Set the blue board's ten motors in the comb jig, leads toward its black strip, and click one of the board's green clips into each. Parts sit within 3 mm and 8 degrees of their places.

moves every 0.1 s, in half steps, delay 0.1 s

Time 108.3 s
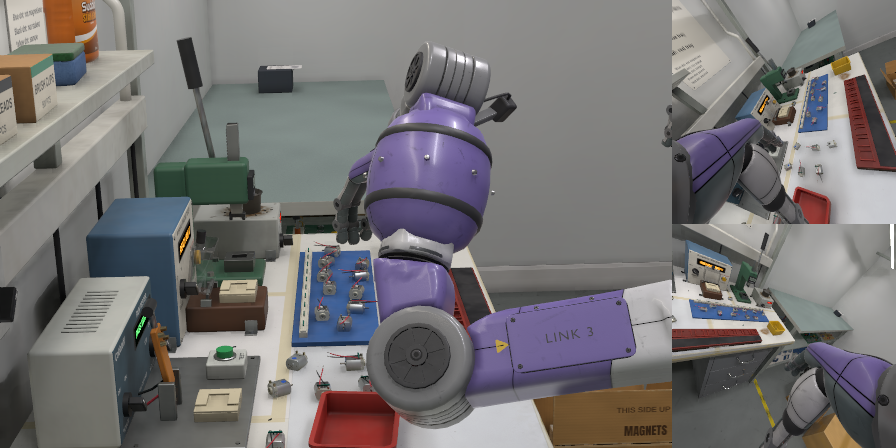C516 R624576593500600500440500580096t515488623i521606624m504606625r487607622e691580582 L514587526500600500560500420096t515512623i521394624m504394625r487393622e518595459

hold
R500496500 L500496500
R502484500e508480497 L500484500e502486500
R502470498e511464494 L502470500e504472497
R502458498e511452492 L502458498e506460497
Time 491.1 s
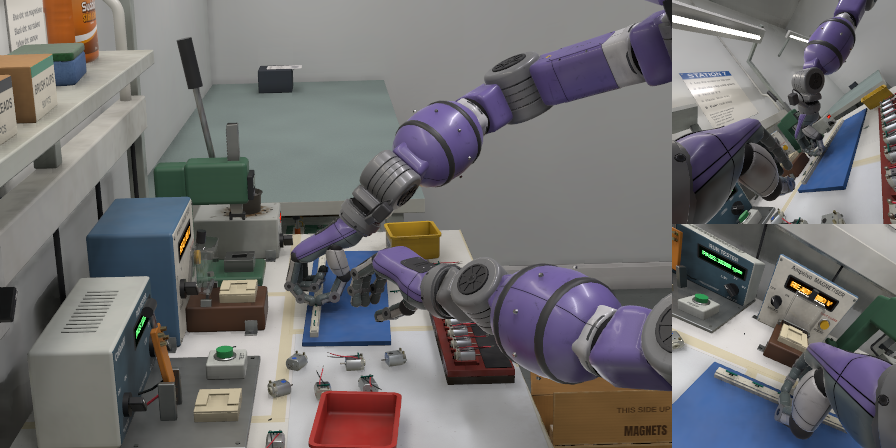C516 R488638610495599488401496513000t518540607i519553609m507543574r490540566e571565657 L510621567454573550544568441010t515466624i521441626m504441625r488440622e582595465

Rt500502498i501495498m500500497
Ri501496498m500500497r500500497
Rm500500497r500500497
R502500500m500500497
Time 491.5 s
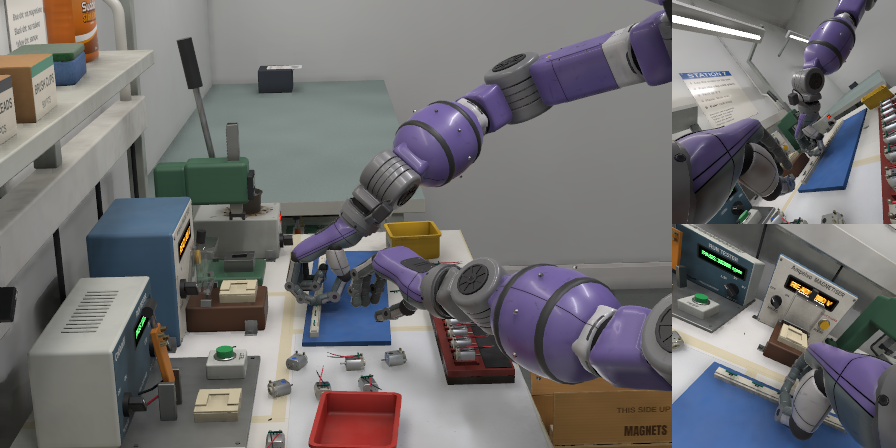C516 R488638610495599488401496513000t518539606i520551608m507543571r490541562e571565657 L510621567454573550544568441010t515466624i521441626m504441625r488440622e582595465

R500496500r500501498
R500492500
R500484500i500498499m500501499
R507472495
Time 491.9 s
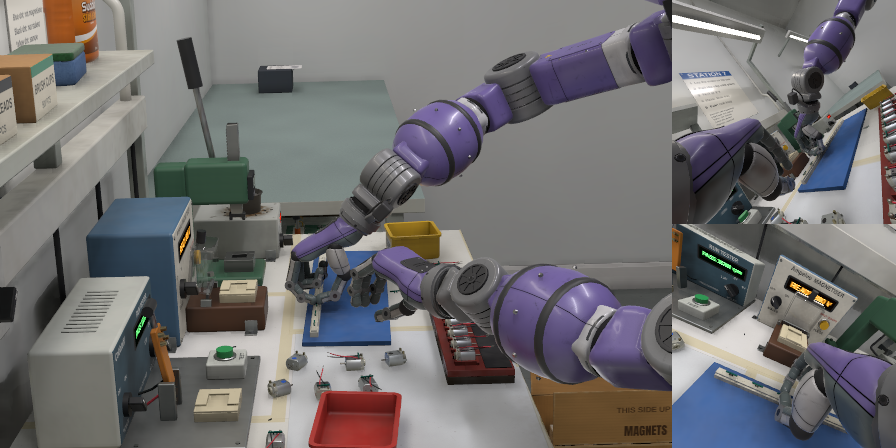C516 R488637610495599488401496513000t518539606i520551608m507543568r490541560e571564657 L510621567454573550544568441010t515466624i521441626m504441625r488440622e582595465

R516454487
R536448473t501503499m500500501e509476519
R559456457e511482518
R577472444e513494514
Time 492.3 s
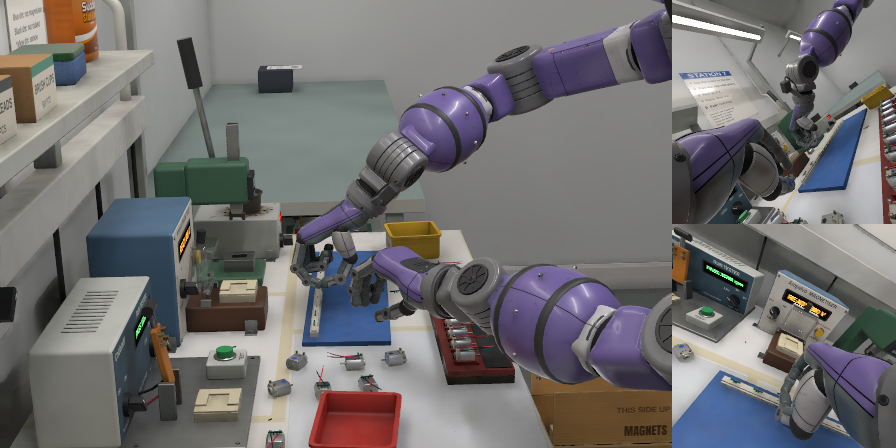C516 R492629607494599488401496513000t517539606i519552608m507544567r490542560e572562660 L510621567454573551544568441010t515466624i521441626m504441625r488440622e582595465

R581488439e509506506
R579498441500500498500e506512499
R581504441e501518494
R581502439i501497498e496520490
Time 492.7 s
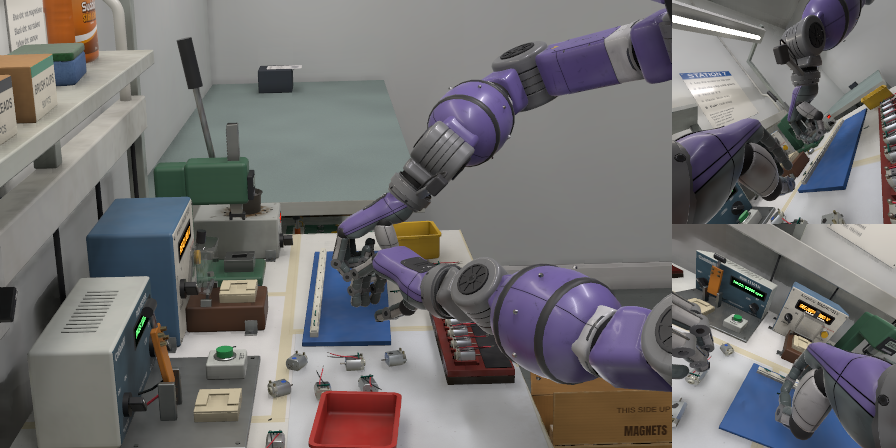C516 R510626594495599488401496513000t518540606i519552608m507544568r490542560e575563661 L510621567454573550544568441010t515466624i521441626m504441625r488440622e582595465

R583502439m500500499e494524487
R581502441e490526479
R581512441i500497498e487532472
R568520449e486534468
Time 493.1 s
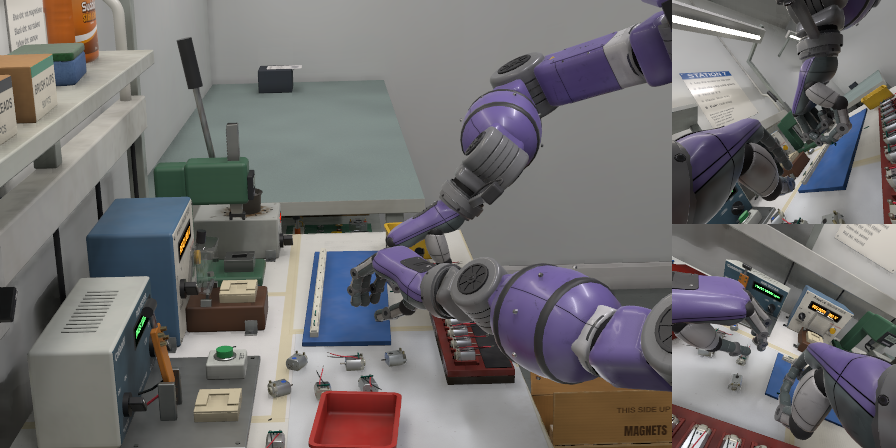C516 R527626582495599488401496513000t518540606i520552608m507544567r490542560e573568657 L510621567454573550544568441010t515466624i521441626m504441625r488440622e582595465

R550524461
R529524479
R511522492
R502518500
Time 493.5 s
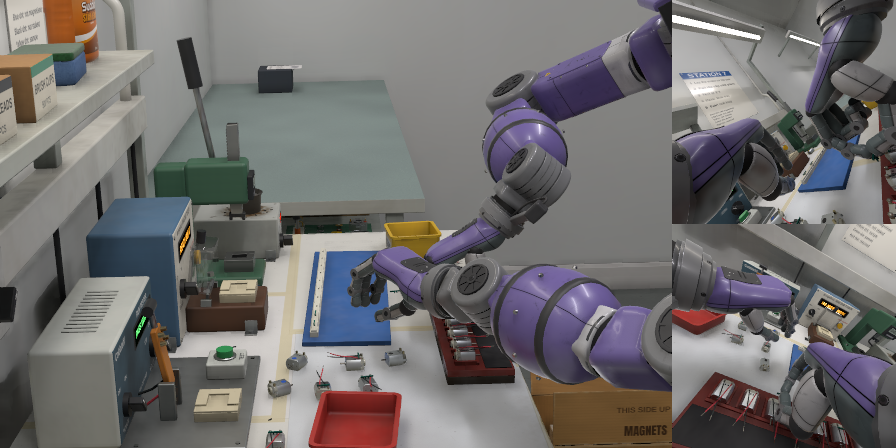C516 R536630575495599488401497513000t518540606i519552608m507544567r490542560e572573653 L510621567454573550544568441010t515466624i521441626m504441625r488440622e582595465

R500512500
R500506500
hold
hold
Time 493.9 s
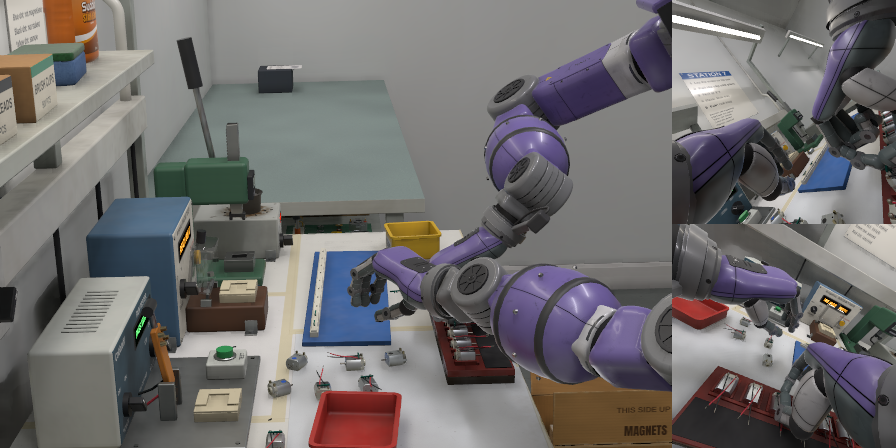C516 R536633575495599488401497513000t518540606i519552608m507544567r490542560e572574653 L510621567454573550544568441010t515466624i521441626m504441625r488440622e582595465

hold
hold
hold
hold
R500502500
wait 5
R500502500
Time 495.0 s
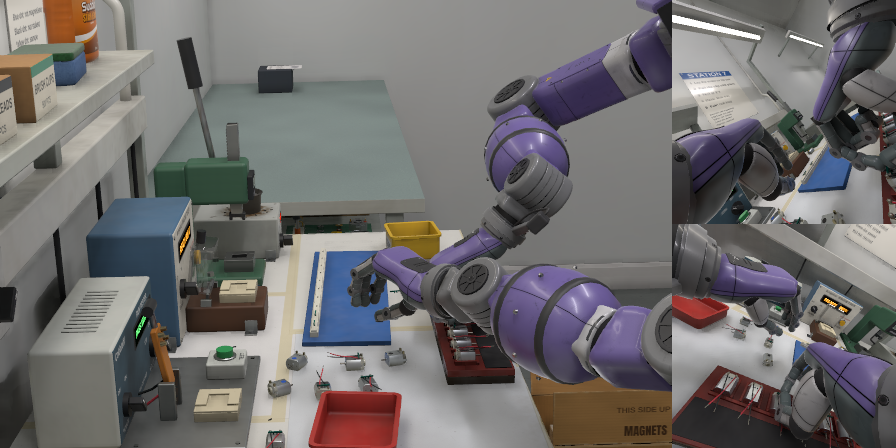C516 R536633575495599488401497513000t518540606i519552608m507544567r490542560e572575653 L510621567454573550544568441010t515466624i521441626m504441625r488440622e582595465

hold
R500502502
hold
hold
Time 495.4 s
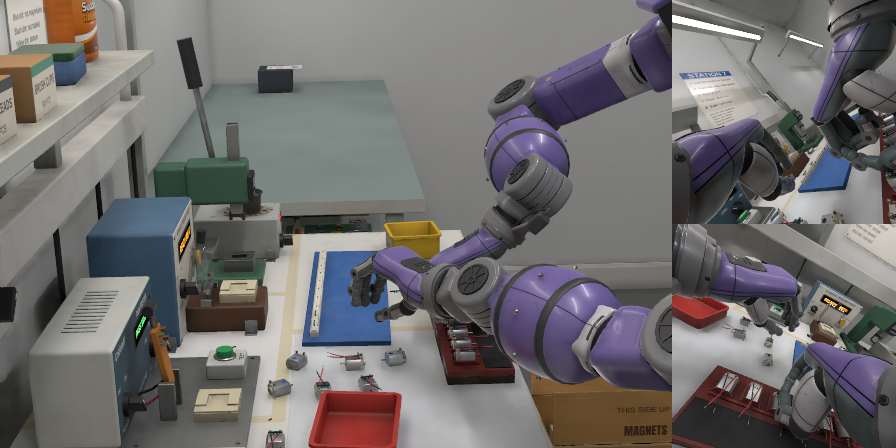C516 R536633576495599488401497513000t518540606i519552608m507544567r490542560e572575653 L510621567454573550544568441010t515466624i521441626m504441625r488440622e582595465

hold
hold
R500500502
hold
hold
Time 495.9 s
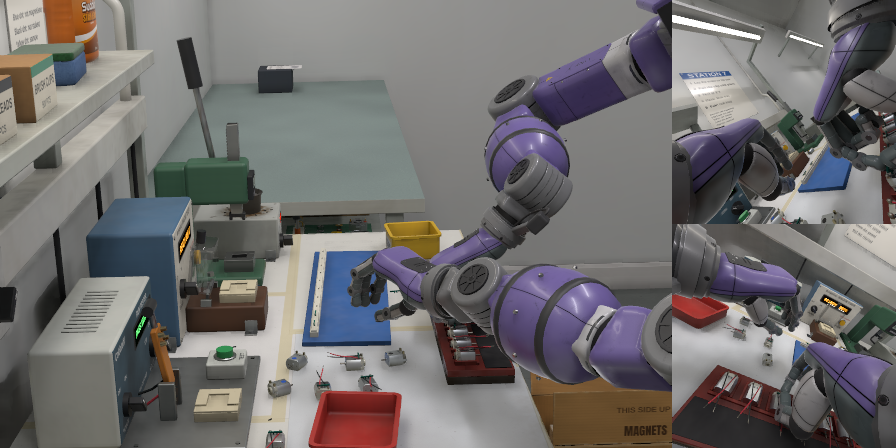C516 R536633576495599488401497513000t518540606i519552608m507544567r490542560e573575653 L510621567454573550544568441010t515466624i521441626m504441625r488440622e582595465

hold
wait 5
R500502500
hold
R500502498
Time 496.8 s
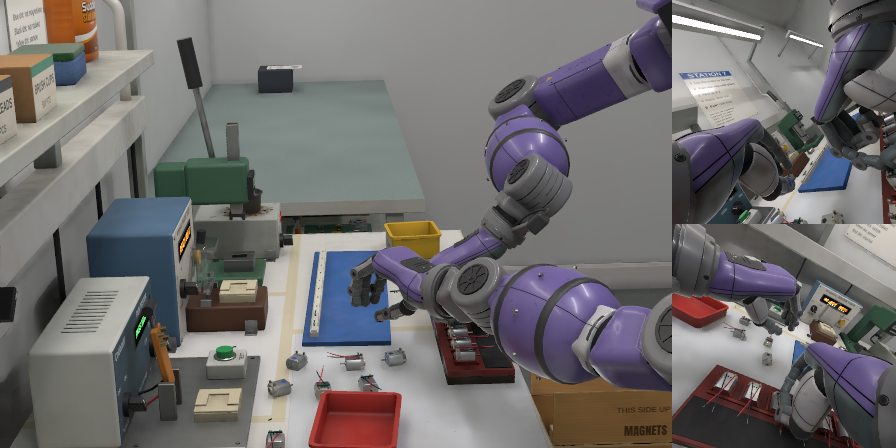C516 R536634576495599488401497513000t518540606i519552608m507544567r490542560e573575653 L510621567454573550544568441010t515466624i521441626m504441625r488440622e582595465

hold
R500502500
hold
hold
hold
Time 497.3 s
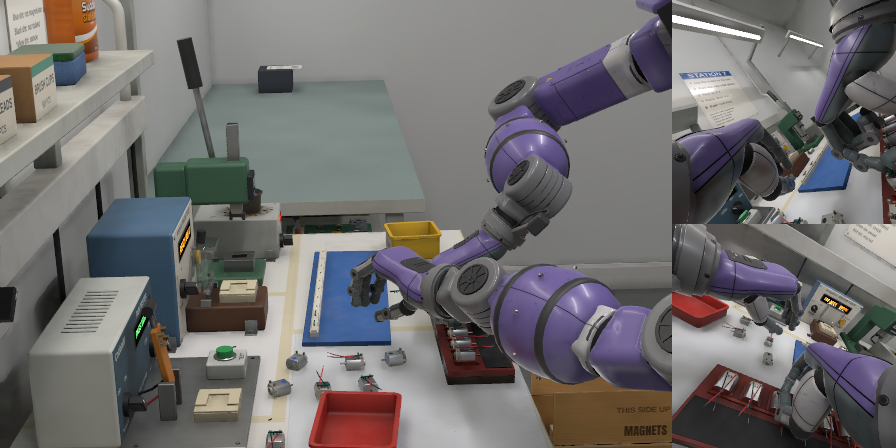C516 R536634576495599488401497513000t518540606i519552608m507544567r490542560e573575653 L510621567454573550544568441010t515466624i521441626m504441625r488440622e582595465

R500502500
R500502498
hold
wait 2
Rt501502499m500500501
